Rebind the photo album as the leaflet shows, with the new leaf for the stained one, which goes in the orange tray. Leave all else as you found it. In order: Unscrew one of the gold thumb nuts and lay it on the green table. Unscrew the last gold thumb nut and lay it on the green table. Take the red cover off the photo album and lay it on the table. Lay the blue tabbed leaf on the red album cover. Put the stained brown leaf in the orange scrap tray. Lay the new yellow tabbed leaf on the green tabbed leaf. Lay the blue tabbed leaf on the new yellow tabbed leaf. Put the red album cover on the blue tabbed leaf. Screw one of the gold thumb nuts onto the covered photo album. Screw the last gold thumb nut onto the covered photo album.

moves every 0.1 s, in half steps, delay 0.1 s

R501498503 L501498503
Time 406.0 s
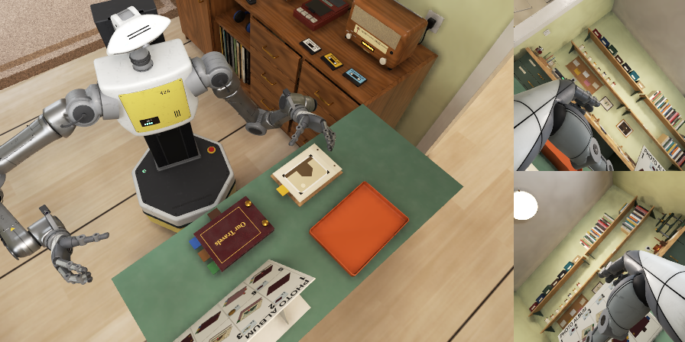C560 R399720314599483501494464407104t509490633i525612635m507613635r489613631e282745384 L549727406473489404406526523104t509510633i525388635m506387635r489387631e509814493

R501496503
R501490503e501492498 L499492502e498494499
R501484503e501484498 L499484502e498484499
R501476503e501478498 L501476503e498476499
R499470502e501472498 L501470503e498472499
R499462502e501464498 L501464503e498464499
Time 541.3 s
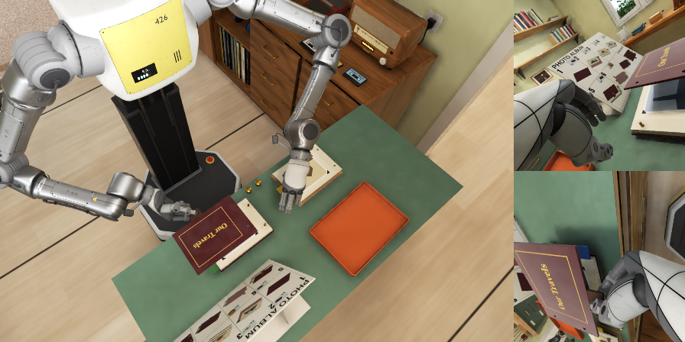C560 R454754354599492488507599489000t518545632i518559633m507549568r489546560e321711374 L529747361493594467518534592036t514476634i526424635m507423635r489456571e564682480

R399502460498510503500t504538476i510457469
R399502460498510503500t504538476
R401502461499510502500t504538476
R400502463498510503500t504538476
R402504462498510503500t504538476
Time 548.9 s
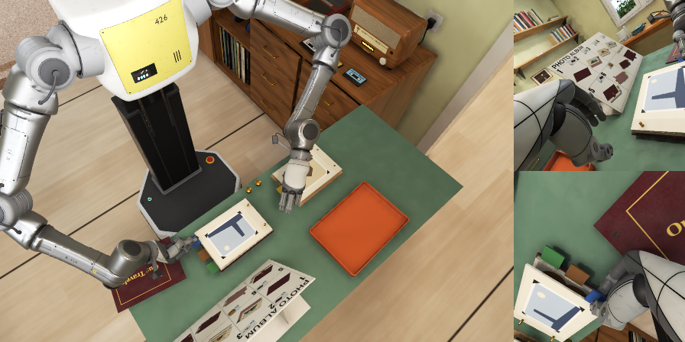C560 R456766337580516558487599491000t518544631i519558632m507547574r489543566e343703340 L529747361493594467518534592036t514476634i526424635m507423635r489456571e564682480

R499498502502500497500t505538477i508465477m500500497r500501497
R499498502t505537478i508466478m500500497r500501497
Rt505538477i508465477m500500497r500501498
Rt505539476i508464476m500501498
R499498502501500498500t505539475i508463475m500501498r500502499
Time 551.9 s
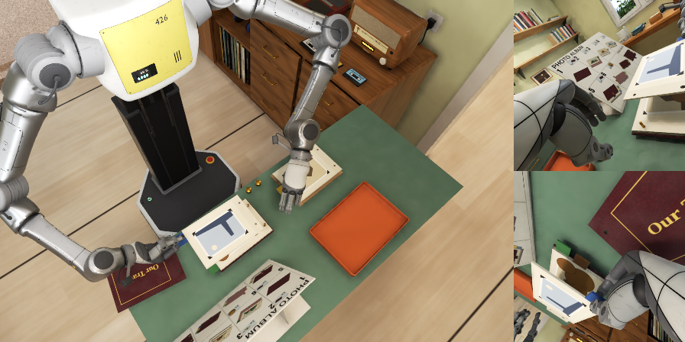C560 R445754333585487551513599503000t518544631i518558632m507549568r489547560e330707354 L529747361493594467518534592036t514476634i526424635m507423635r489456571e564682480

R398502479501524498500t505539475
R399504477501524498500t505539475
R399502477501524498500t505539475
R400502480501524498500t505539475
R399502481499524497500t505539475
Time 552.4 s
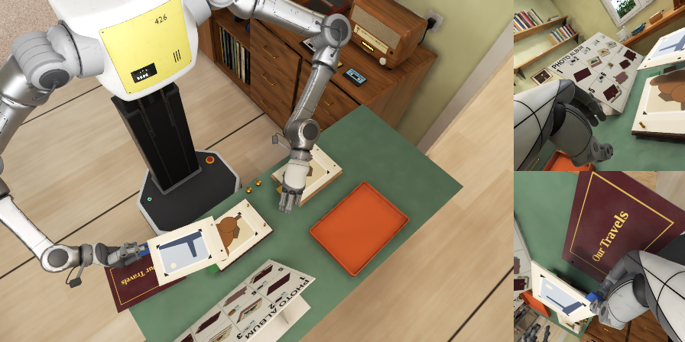C560 R418755326594487531514599500000t518544631i518558632m507549568r489547560e313700369 L529747361493594467518534592036t514476634i526424635m507423635r489456571e564682480

R398502479501524496500t505539475
R400502480502524497500t505539475
R404504480501524498500t505539475
R413512482500522500500t505539475
R430522486500518500500t505539475
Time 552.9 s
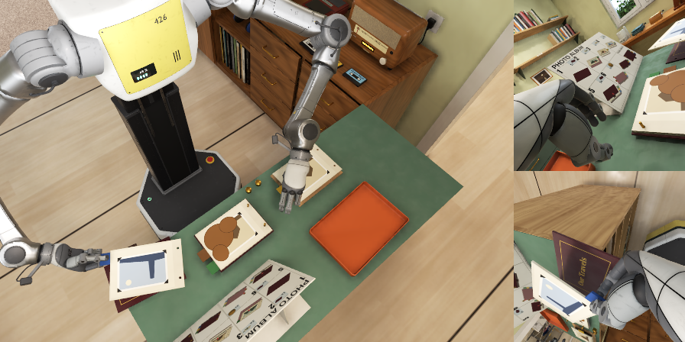C560 R390756319599486509514599497000t518544631i518558632m507549568r489547560e303695384 L529747361493594467518534592036t514476634i526424635m507423635r489456571e564682480

R454536493502512501500t505539475
R476548496502506501500t505539475
R493550500502504501500t505539475
R501548503501502503500t505539475
R501536503501500506500t505539474
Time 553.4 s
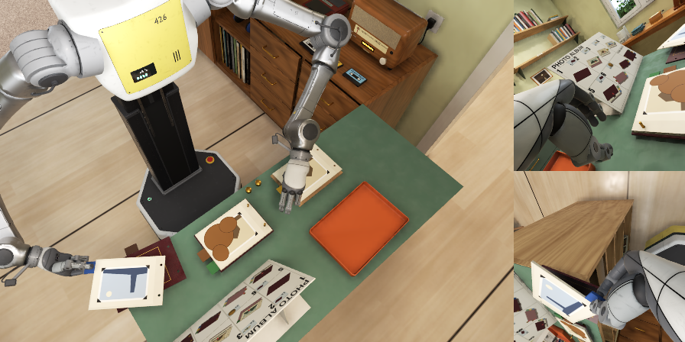C560 R378767315599488499512599497000t518544631i518558632m507549568r489547560e306699388 L529747361493594467518534592036t514476634i526424635m507423635r489456571e564682480

R501526503t505539475i508463476
R502514501t505539475
R501508503t503531483i506471483
Rt501511496i502489496
R501500503499500502500t500500499i500501500
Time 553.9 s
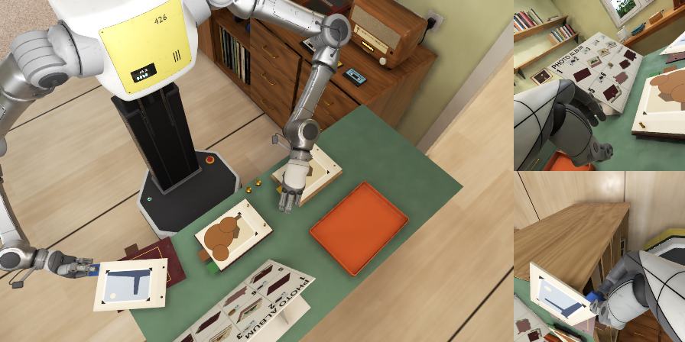C560 R379774315599490499510599498000t518544632i518558632m507549568r489547560e309703386 L529747361493594467518534592036t514476634i526424635m507423635r489456571e564682480

Rt500500499
Rt500500499i500501499
Ri500501500
Rt500498500i500503500
Rt498491501i499510502m500499503r500499503
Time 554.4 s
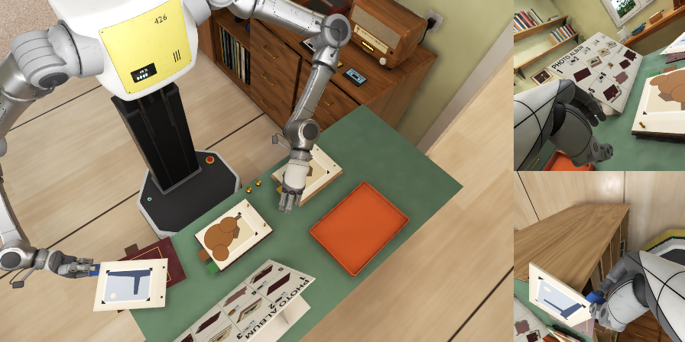C560 R379774315600491499509600497000t517541631i518560632m507549568r489547560e309703386 L529747361493594467518534592036t514476634i526424635m507423635r489456571e564682480

Rt497485502i498513502m500499505r500499506
Rt498489502i498510502m500499508r500499506
Rm500499506r500499506
Ri500501501m500501504r500498504
Rm500500502r500498504
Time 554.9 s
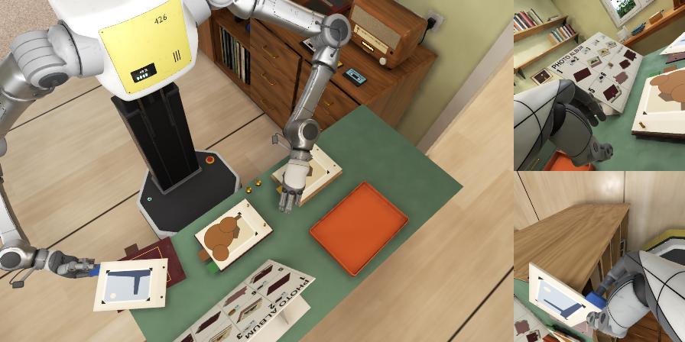C560 R379774315600491499509600497017t515528634i516574635m507547576r489545568e309703386 L529747361493594467518534592036t514476634i526424635m507423635r489456571e564682480

Rm500500502
Rm500500502
R499498502m500500502
R490498500501496503500m500500502
R480496501501492506500
R467494499502484508500
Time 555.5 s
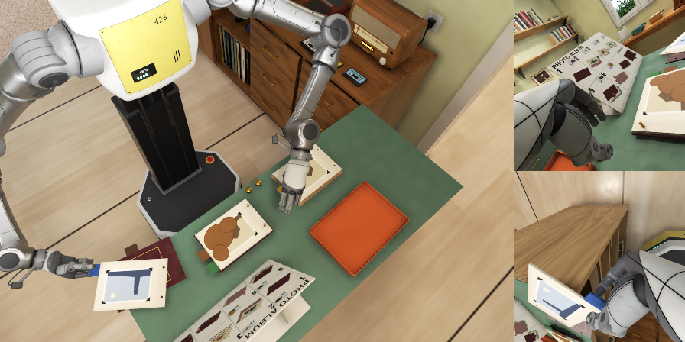C560 R377774315600492501508600498017t515528634i517574635m507547579r489543571e308702386 L529747361493594467518534592036t514476634i526424635m507423635r489456571e564682480

R457488499501478513500
R465474498499476519500
R486460500497478525500
R512446503495480528500
R534436504493482532500
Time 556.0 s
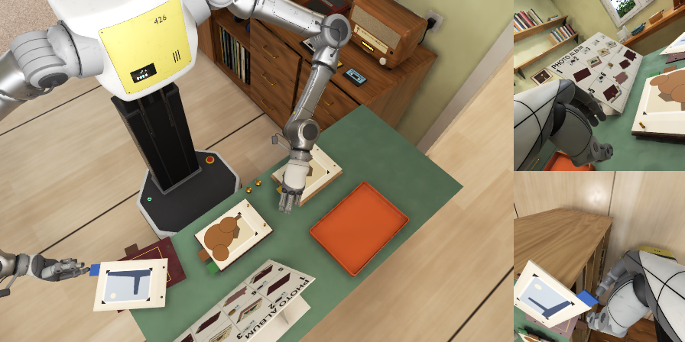C560 R370769316598510520491600497017t515528634i517574635m507547580r489543571e303690377 L529747361493594467518534592036t514476634i526424635m507423635r489456571e564682480

R553442507493482532500e484406435
R571454510494484527500
R587470511491486523500
R602482514491488520500
R608488516494488520500
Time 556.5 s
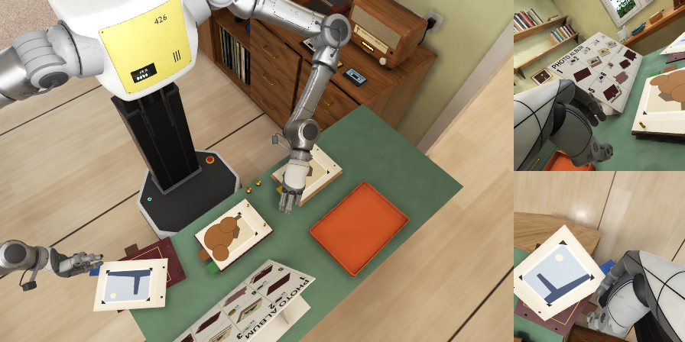C560 R386758318589534531468594488017t515528634i517574635m507547580r489543571e300669360 L529747361493594467518534592036t514476634i526424635m507423635r489456571e564682480

R608490516494490520500
R604490515492496519500t500503500i500496500
R600492517494502515500t500500501i499499500
R591494519497514512500t500503499i500497499
R582496518499526509500t501509498i501491498m500500497r500500497
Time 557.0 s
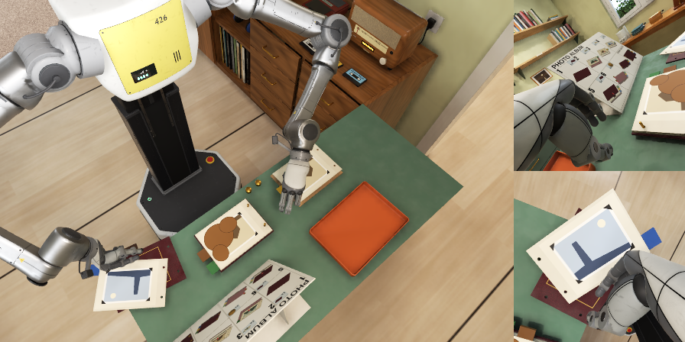C560 R417757323580551531452586481015t515529634i516572635m507547580r489543571e315671341 L529747361493594467518534592036t514476634i526424635m507423635r489456571e564681480

R577498519499534504500t500501500i500500501m500500501r500501500
R575500522501536503500i499503501r500500501
R575500522501538503500t499498501i499501500m500500502
R576500520501538503500t500499501i500499500
R574500517501536503500
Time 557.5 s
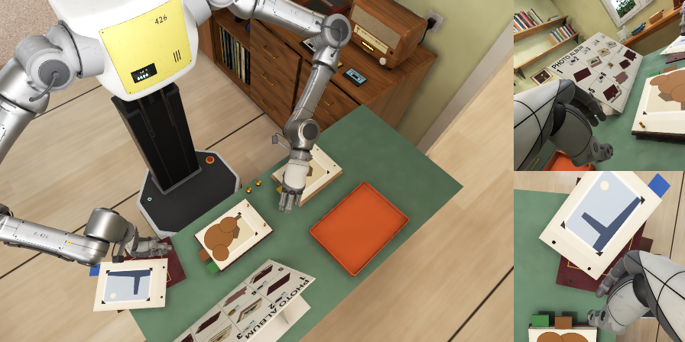C560 R438758326584554504446584497011t515531634i516570635m507547580r489543571e328684336 L529747361493594467518534592036t514476634i526424635m507423635r489456571e564681480

R571504517501534503500t500501500
R559512514501528503500t500501500
R544518511499520502500
R525520505
R511516502500504500500
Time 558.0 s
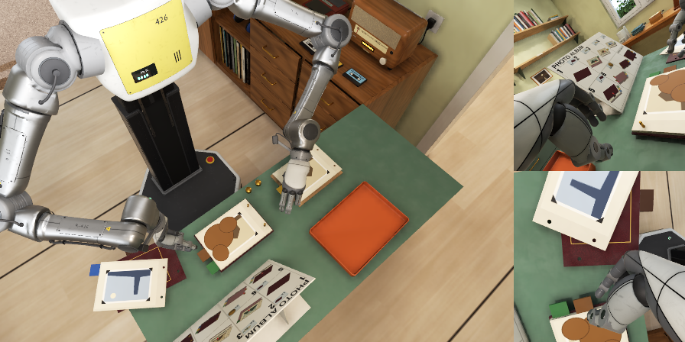C560 R454761329581556483445583511010t515532634i517570636m507547580r489543572e344700336 L530747361493594467518534592036t514476634i526424635m507423635r489456571e564681480

R503508502
hold
hold
R501508498
R507520497
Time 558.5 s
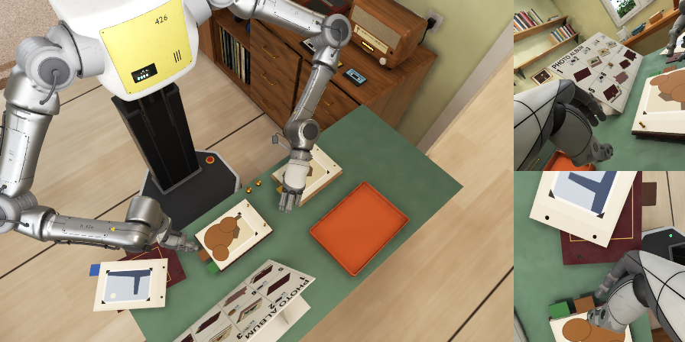C560 R455763329581556483446583512010t515532635i517570636m507547580r489543572e346702337 L529747361493594467518534592036t514476634i526424635m507423635r489456571e564682480

R514526497500498500500
R521526495
R526516494
R531506494498500496500t501502500i500498500
R521498498496500485500t500504499i500497499
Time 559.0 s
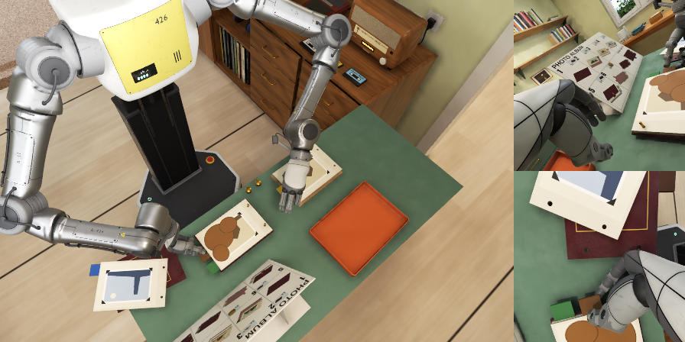C560 R461769327582555483446583511010t515532635i517569635m507547580r489543572e351706338 L530747361493594467518534592036t514476634i526424635m507423635r489456571e564682480

R509494501494500474500t501514496i501488496m500500498r500500498
R497492501494500467500t503527490i504474490m500500496r500500497
R494490501492500463500t503530487i505472487r500500497
R496490502490500462500t504535480i507467480m500500497r500500497
R496490502492500463500t505539475i508463475m500500497r500500497
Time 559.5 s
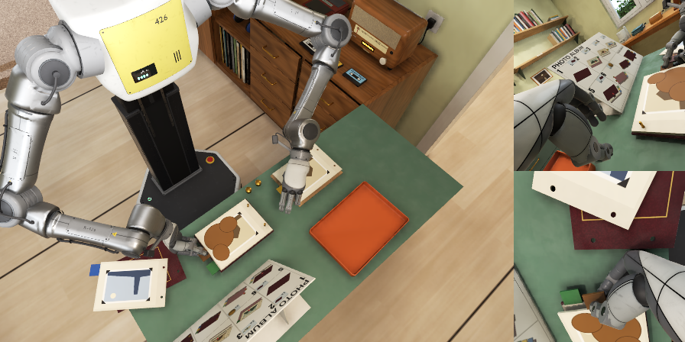C560 R464767326593531481470595506000t518544632i518558633m507547576r489543568e345708344 L529747361493594467518534592036t514476634i526424635m507423635r489456571e564682480

R496492502494500469500t505540475i508462474m500500497r500500497
R496494502496500478500t505539476i508463475m500500497r500500497
R496496502t504536479i507465478m500500497r500501497
R497496501499500494500t504533481i507468481m500500497r500501497
Rt503530484i506471484m500500497r500501497
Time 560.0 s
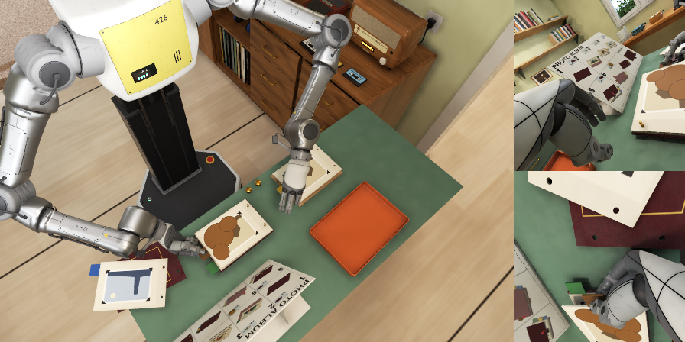C560 R464765327597511480489599502000t518545632i518558632m507547572r489544563e338708349 L530747361493594467518534592036t514476634i526424635m507423635r489456571e564682480

Rt504534480i507467480m500501497r500501498
Rt505540475i508463475r500501499
Rt506542473i509461473r500502499
R499496502499500494500t506542473m500501499
R499494504499500487500t506542473
R499492504502500480500t506542473
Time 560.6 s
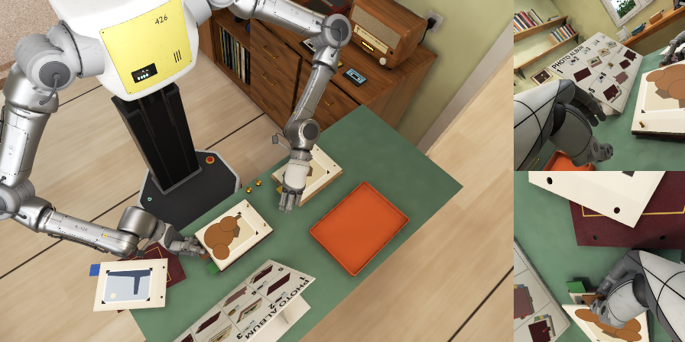C560 R464765326598509480491600502000t518545632i518558633m507548568r489547560e338708349 L529747361493594467518534592036t514476634i526424635m507423635r489456571e564682480

R499490504507500476500t506542473
R501486503511500474500t506542473
R501486503514500476500t506542473
R498488499516500480500t506543472
R496488499515500481500t507543472
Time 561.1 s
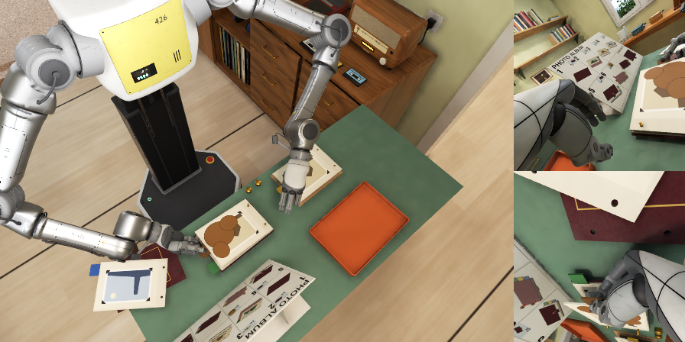C560 R464762327597490480512599510000t518544632i519557633m507549568r489547560e339700340 L529747361493594467518534592036t514476634i526424635m507423635r489456571e564682480

R496486499510500485500t507543472
R498482503507498490500t507543472
R499478504t507543472
R502474504499500502500t507543472
R501476506497500505500t507543472
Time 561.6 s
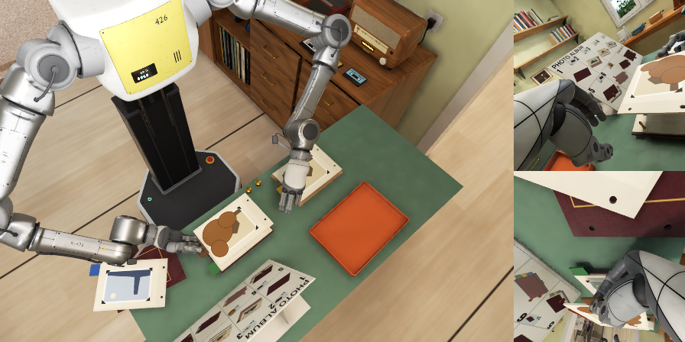C560 R463757326596481478523596518000t518544632i519557633m507549568r489547560e344690329 L529747361493594467518534592036t514476634i526424635m507423635r489456571e564682480

R498480503496498502500t507543472
R499486502t507543472
R501494503500500500500t507543471
R501498503t507543471
Rt507543471
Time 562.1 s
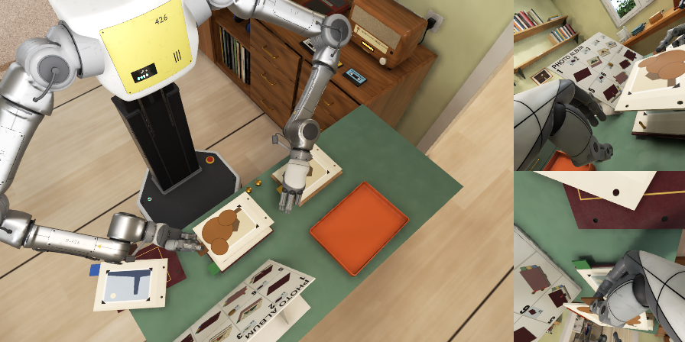C560 R464754326596483479520597516000t518544632i519557633m507549568r489547560e340690331 L529747361493594467518534592036t514476634i526424635m507423635r489456571e564682480

Rt507543471 L498496503
Rt507543471 L502486504
R501498503t507543472 L509472508
R505496503t507543472 L515454517500498500500
R513496506t507543471 L522440527500496500500
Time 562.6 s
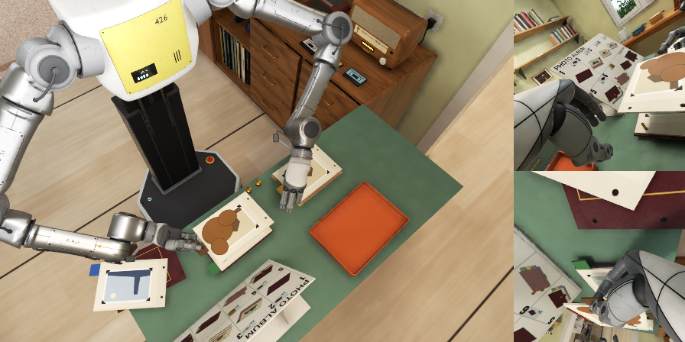C560 R464754327596483479520597516000t518544632i519557633m507549568r489547560e340690331 L530744362493594467518534592036t514476634i526424635m507423635r489456571e565679481

R531494514502500501500t507543471 L532446546498490499500
R552490523504498501500t507543471 L538462565497484501500
R572486533506496502500t507543472 L545480579497478501500
R584486536506496502500t507543472 L549492587497476501500
R583486535506496502500t507543471 L551496591500474500500e473490596
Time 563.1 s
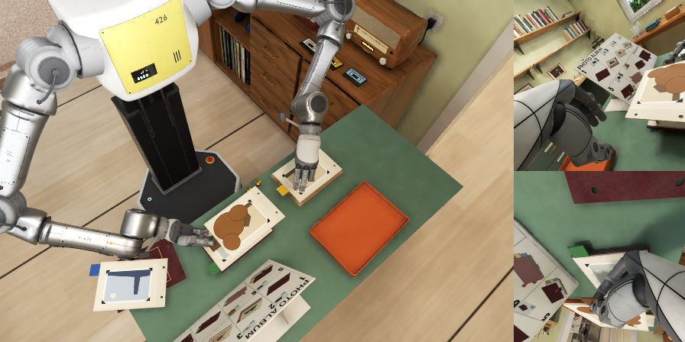C560 R475752331597485480519596519000t518544632i519557633m507549568r489547560e344701337 L540732375498594465507535593036t514476634i526424635m507423635r489456571e566670498

R574488529t507543471 L551496591500472500500e469486591
R554492520503498502500t507543471 L550498590498472499500e462490590
R533494513t507543472 L548498589498472499500e459490588
R514494507503500499500t507543472 L546496585498474499500e457490580
Rt507543472 L542498580498476499500e460488569
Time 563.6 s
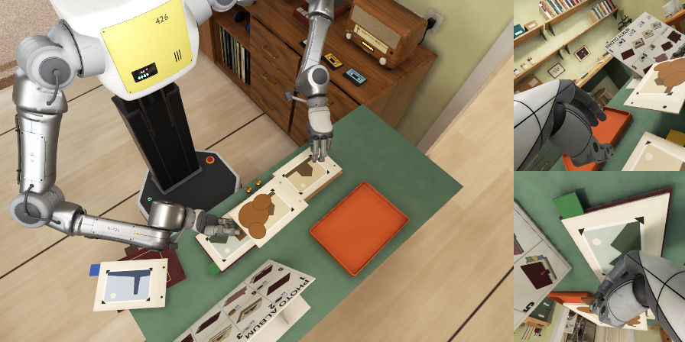C560 R493750338598487483517596523000t518544632i519557633m507549568r489547560e357715346 L555731400507593464483536592036t514476634i526424635m507423635r489456571e556667524

Rt507543471 L531498560498482499500e469490549
Rt507543471 L518500537498488499500
Rt507543472 L510502517
Rt507543472 L504500505
Rt507543472
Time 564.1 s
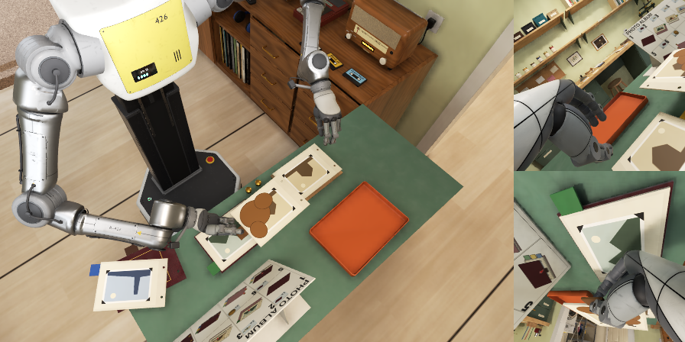C560 R493750338598487482517596524000t518544632i519557633m507549568r489547560e357716346 L563731413512593464471538588036t514476634i526424635m507423635r489456571e549665536

Rt507543471 L496498502
Rt507543471
Rt507543471
R496498502t507543471
Rt507543471i508461474
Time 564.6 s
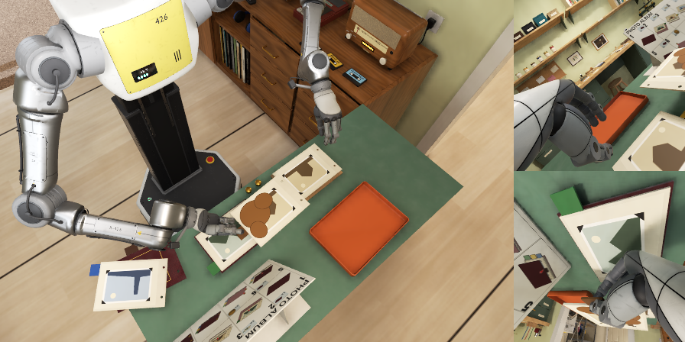C560 R493750338598487482517596524000t518544632i519557633m507549568r489547560e357716346 L563731414512593464471538588036t514476634i526424635m507423635r489456571e549665536

Rt507543471
Rt507543471
Rt507543471
Rt507543471
Rt507543471 B500503500
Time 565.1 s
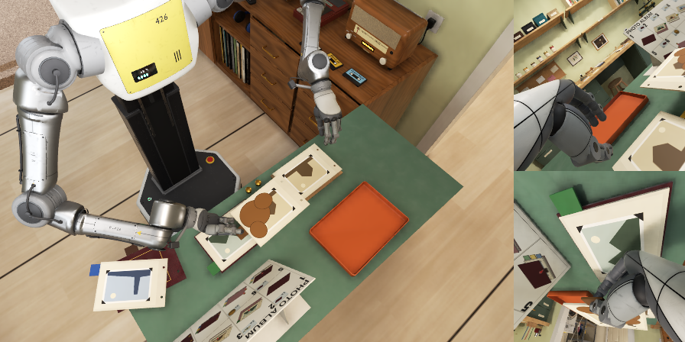C560 R493750338598487482517596524000t518544632i519557633m507549568r489547560e357716346 L563731414512593464471538588036t514476634i526424635m507423635r489456571e549665536

Rt507543471 B500513500
Rt507543471 B500526500
Rt507543471 B500538500
Rt507543471 B500548500
Rt508543471 B500555500
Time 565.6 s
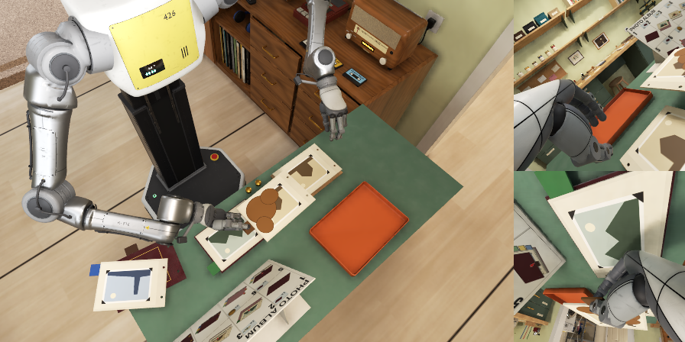C560 R500750344598487483517596524000t518544632i519557633m507549568r489547560e365716353 L570730419512593465471537588036t514476634i526424635m507423635r489456571e557665543

Rt508543471 B500558500
Rt508543471 B500556500
R496498499t508543471 B500551500
Rt508543471 B500543500
Rt508543471 B500532500
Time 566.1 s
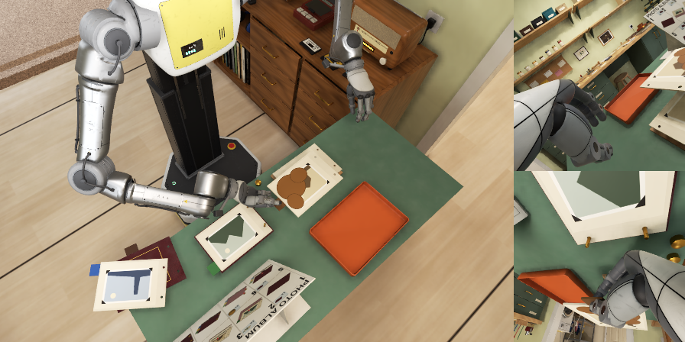C560 R525750364598487482517596523000t518544632i519558633m507549568r489547560e388716372 L595731439512593464471538588036t514476634i526424635m507423635r489456571e580665561

Rt508543471 B500519500
Rt508543471
Rt508543471
Rt508543471
Rt508543471
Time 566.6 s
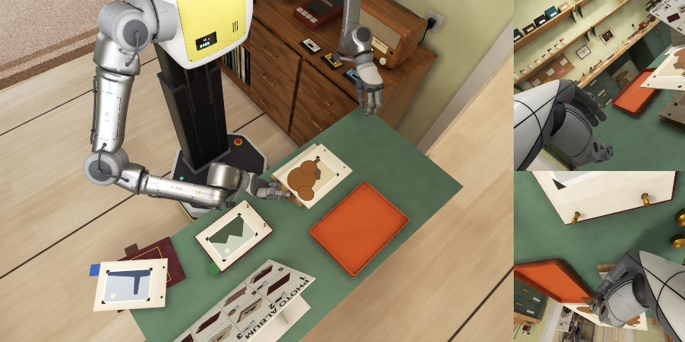C560 R531750369598487482517596524000t518544632i519558633m507549568r489547560e395715377 L601731444512593464471538588036t514476634i526424635m507423635r489456571e588665567

Rt508543471
Rt508543471
Rt508543471
Rt508543471
Rt508543471
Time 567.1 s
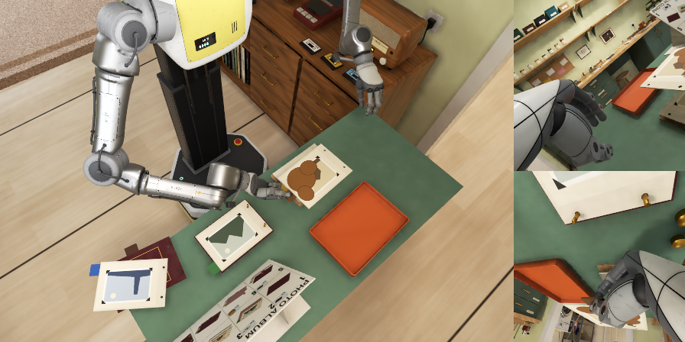C560 R532750369598487482517596524000t518544632i519558633m507549568r489547560e396716377 L602731445512593464471538588036t514476634i526424635m507423635r489456571e587665567

Rt508543471
R504498498t508543471
R515498489t508543471
R533498474t508543471
R553498454t508543471
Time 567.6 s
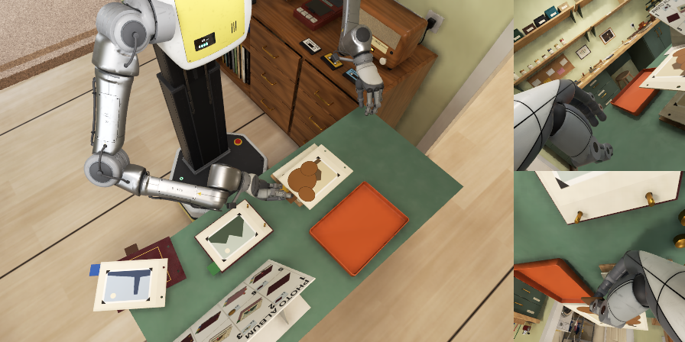C560 R533750368598487482517596524000t518544632i519558633m507549568r489547560e397715376 L601731445512593464471538588036t514476634i526424635m507423635r489456571e587665567

R570498441t508543471
R579498435t508543471
R582498433500502500500t508543471
R582496433t508543471
R581498435t508543471
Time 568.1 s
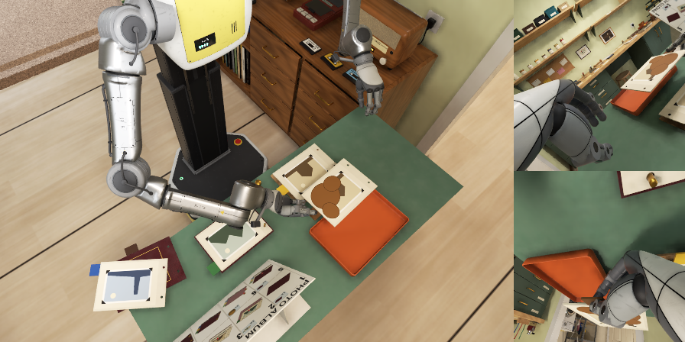C560 R553750352598487482517596524000t518544632i519558633m507549568r489547560e418710365 L601731444512593464471538588036t514476634i526424635m507423635r489456571e587665567

R577500437501502503500t508543471
R569504445497502508500t508543471
R549510464493502514500t508543471
R530516482488502521500t508543471
R515518496485504529500t508543471
